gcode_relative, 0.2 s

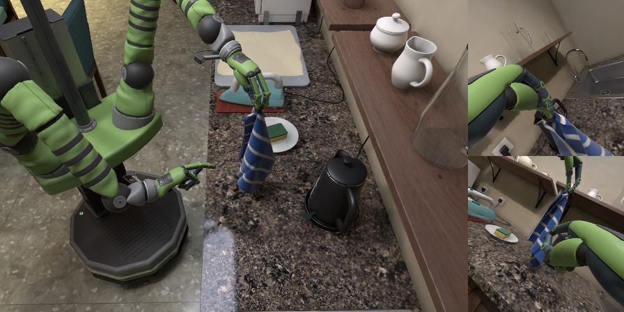R 588 67 131, 22 60 -77, 26 72 64, 0, tips 35 92 108, 30 119 143, 5 30 68. L 643 264 368, 52 -4 -85, -85 6 -52, 0, tips 13 -36 146, 22 -45 142, 6 -48 142. Camera 1096 -303 991, -45 47 -76, 72 70 1

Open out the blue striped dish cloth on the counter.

T2 G91 G1 X-2.1 Y2.3 Z18.0 A-0.3 B-1.5 C-0.2 S0.0
